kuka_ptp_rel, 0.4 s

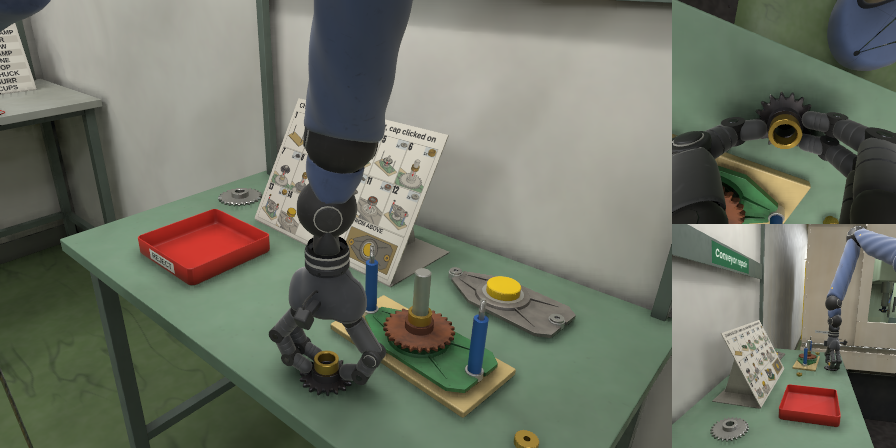R joints 23 121 -85 135 -28 -11 30, 158 -660 12, 0 0 -100, 37 93 0, 38, tips 0 -32 159, 15 30 160, -15 28 160. Torso joints 703. Base. Camera -477 -731 562, 90 8 -44, 9 -100 0

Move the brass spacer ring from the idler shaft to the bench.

PTP_REL {A1 -0.02, A2 7.41, A3 4.59, A4 3.00, A5 -2.67, A6 5.68, A7 0.82}
GRIP(46.5)
SET_thumb({thumb_x 0.0, thumb_y -2.7, thumb_z 0.1})
SET_index({index_x 0.0, index_y 2.6, index_z 0.1})
SET_middle({middle_x 0.0, middle_y 3.4, middle_z 0.1})
